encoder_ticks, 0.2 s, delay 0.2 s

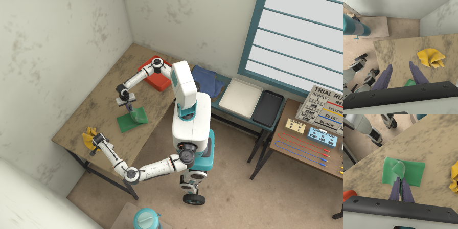R joints 94 37 -98 86 95 -87 -71, 513 -208 957, -4 -1 -100, 87 49 -4, 8. L joints 90 28 -85 71 91 -84 -66, 590 145 991, 9 -15 -98, 94 -31 13, 60. Torso joints 402. Base. Camera 9 781 2596, 10 -51 -85, -99 -12 -4
3115,2472,937,3023,3123,1059,1237,8,3067,2370,1076,2854,3082,1089,1297,60,402,0,0,2048

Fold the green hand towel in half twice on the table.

3038,2337,928,2808,3100,1088,1162,7,3067,2370,1076,2853,3083,1089,1297,60,402,0,0,2048
